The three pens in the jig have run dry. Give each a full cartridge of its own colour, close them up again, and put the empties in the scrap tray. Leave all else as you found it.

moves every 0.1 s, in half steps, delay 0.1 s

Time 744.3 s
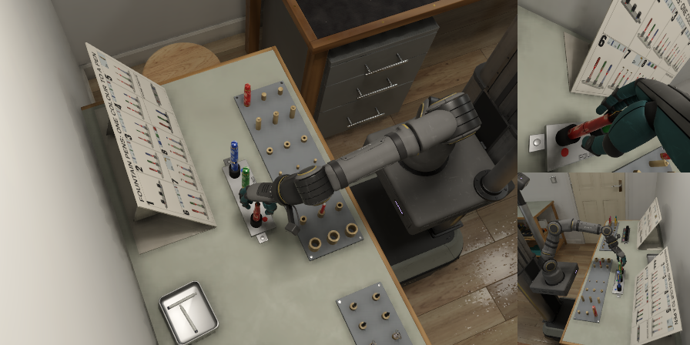C564 R512797374501600501407501538033t513516605i518562606m503562605e607741402

R495484494t501516497i500490498m500495499
Rt500503499i500497499m500499499
Rt501513497i500491498m500495499
Rt499494502i500503501m500500501
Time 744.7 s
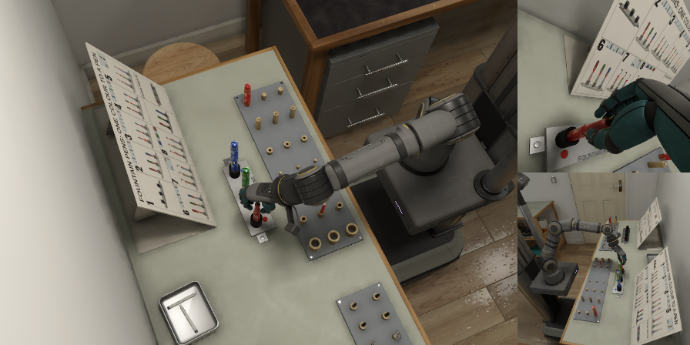C564 R512795373501600501407501538017t513527603i518555604m504558605e607741401

R499498502
Rt499492502
Rt500496500
Rt500502500i500499500m500499500
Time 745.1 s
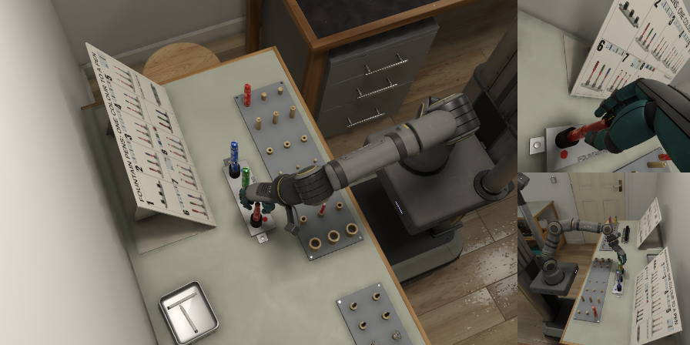C564 R512794373501600501407501538022t512522605i518557605m504558605e607741401

Rt500506500i500495500m500495500
hold
Rt500505500i500495500m500494500
Rt500505500i500495500m500494500
